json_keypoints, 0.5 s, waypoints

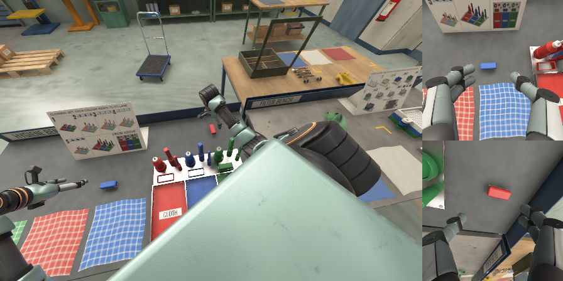R 527 -422 161, 10 -23 -97, 99 -10 13, 93, tips 0 -56 145, 12 55 147, -12 55 147. L 575 254 250, 43 -30 -85, -58 -82 0, 61, tips 0 40 145, 12 -38 146, -12 -39 146. Base. Head -40 56. Camera 108 -46 788, 43 -36 -83, -64 -77 0
{"right": {"points": [514.7, -394.2, 277.0, 470.7, -416.4, 153.8, 582.5, -428.0, 168.0], "thumb": [0.0, -55.5, 145.2], "index": [11.5, 54.9, 146.9], "middle": [-11.5, 54.7, 147.0]}, "left": {"points": [523.2, 290.3, 351.3, 551.7, 220.5, 249.4, 598.7, 287.1, 249.6], "thumb": [0.0, 39.9, 145.0], "index": [11.5, -38.5, 146.3], "middle": [-11.5, -38.8, 146.2]}, "base": [0.0, 0.0, 0.000], "head": [-0.699, 0.978]}

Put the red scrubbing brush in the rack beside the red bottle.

{"right": {"points": [563.8, -423.3, 227.8, 507.7, -417.8, 107.4, 612.3, -464.1, 110.9], "thumb": [0.0, -55.8, 146.0], "index": [11.5, 55.3, 146.8], "middle": [-11.5, 55.1, 146.9]}, "left": {"points": [523.3, 290.5, 351.2, 551.6, 220.6, 249.3, 598.8, 287.3, 249.5], "thumb": [0.0, 40.1, 145.0], "index": [11.5, -38.7, 146.3], "middle": [-11.5, -39.1, 146.3]}, "base": [0.1, 0.2, 0.000]}
